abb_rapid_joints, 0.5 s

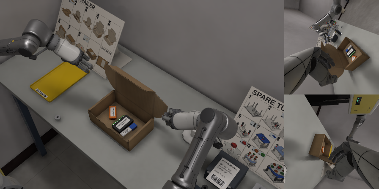R joints 45 37 -3 78 102 -97 -127, 719 -233 181, 54 62 -57, -75 66 0, 36, tips 14 25 134, 26 76 135, 7 77 135, -11 44 71. L joints 45 62 -34 124 76 -56 -30, 635 184 234, 48 -6 -87, -9 99 -12, 30, tips 15 -27 134, 26 -73 135, 6 -74 135, -11 -44 71. Torso joints 762. Base. Camera 61 -630 1202, 49 42 -76, 65 -76 0
T_ROB_R: MoveAbsJ [44.6,36.6,-3.4,77.6,101.7,-97.3,-126.8], vmax, fine, tool0;
T_ROB_R: g_MoveTo 35.5;
T_ROB_R: Set_thumb [14.3,24.7,134.0];
T_ROB_R: Set_index [25.6,76.3,135.3];
T_ROB_R: Set_middle [7.0,76.6,135.0];
T_ROB_R: Set_ring [-11.2,44.0,70.8];
T_ROB_L: MoveAbsJ [44.9,62.3,-33.8,123.5,76.4,-56.2,-30.1], vmax, fine, tool0;
T_ROB_L: g_MoveTo 30.1;
T_ROB_L: Set_thumb [14.8,-27.4,134.1];
T_ROB_L: Set_index [25.5,-73.1,135.3];
T_ROB_L: Set_middle [6.4,-74.2,135.4];
T_ROB_L: Set_ring [-10.7,-43.5,71.0];
Set_torso [762.3];
Set_base [0.0,0.0,0.0];

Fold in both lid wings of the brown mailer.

T_ROB_R: Set_thumb [14.0,24.9,133.9];
T_ROB_R: Set_index [25.6,76.3,135.2];
T_ROB_R: Set_middle [7.0,76.4,135.2];
T_ROB_R: Set_ring [-11.2,43.9,70.4];
T_ROB_L: MoveAbsJ [41.9,62.9,-31.2,115.1,94.4,-53.0,-68.3], vmax, fine, tool0;
T_ROB_L: g_MoveTo 30.3;
T_ROB_L: Set_thumb [14.8,-26.5,134.7];
T_ROB_L: Set_index [25.6,-72.4,135.1];
T_ROB_L: Set_middle [6.7,-74.6,134.6];
T_ROB_L: Set_ring [-10.8,-43.6,70.7];
